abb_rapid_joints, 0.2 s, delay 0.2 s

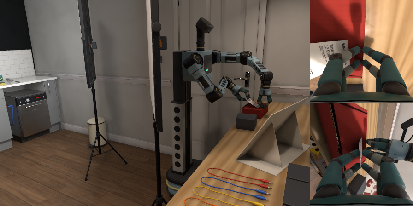R joints 35 0 -86 103 -23 -106 85, 409 72 943, 83 -10 -55, 54 -6 84, 3, tips 18 -10 131, 19 9 130, -19 8 129, -19 -9 130. L joints 92 12 -116 69 -78 67 48, 531 57 902, -1 0 -100, 99 -10 -1, 3, tips 19 10 131, 19 -10 131, -19 -9 131, -19 9 131. Torso joints 754. Base. Camera 710 -1806 1392, -50 83 -25, 86 51 -4
T_ROB_R: MoveAbsJ [35.1,0.2,-86.0,103.2,-22.9,-106.0,84.8], vmax, fine, tool0;
T_ROB_R: g_MoveTo 2.9;
T_ROB_R: Set_thumb [18.5,-10.2,130.6];
T_ROB_R: Set_index [18.6,8.9,129.6];
T_ROB_R: Set_middle [-18.6,7.6,129.3];
T_ROB_R: Set_ring [-18.6,-9.0,130.2];
T_ROB_L: MoveAbsJ [91.8,12.0,-116.0,69.1,-78.4,67.1,48.4], vmax, fine, tool0;
T_ROB_L: g_MoveTo 3.4;
T_ROB_L: Set_thumb [18.5,10.0,130.7];
T_ROB_L: Set_index [18.6,-9.6,130.7];
T_ROB_L: Set_middle [-18.6,-9.3,130.6];
T_ROB_L: Set_ring [-18.6,9.3,131.0];
Set_torso [753.7];
Set_base [0.0,0.0,0.0];

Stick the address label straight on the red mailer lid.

T_ROB_R: MoveAbsJ [35.0,0.1,-86.0,103.3,-23.0,-106.4,84.7], vmax, fine, tool0;
T_ROB_R: g_MoveTo 7.9;
T_ROB_R: Set_thumb [18.5,-12.2,130.6];
T_ROB_R: Set_index [18.6,11.2,130.3];
T_ROB_R: Set_middle [-18.6,11.2,130.8];
T_ROB_R: Set_ring [-18.6,-10.3,130.5];
T_ROB_L: MoveAbsJ [91.7,12.0,-116.0,69.0,-78.5,67.0,48.3], vmax, fine, tool0;
T_ROB_L: g_MoveTo 3.8;
T_ROB_L: Set_thumb [18.4,10.1,130.7];
T_ROB_L: Set_index [18.6,-9.7,130.9];
T_ROB_L: Set_middle [-18.6,-10.3,131.6];
T_ROB_L: Set_ring [-18.6,10.5,131.3];
Set_base [0.2,0.1,0.0];
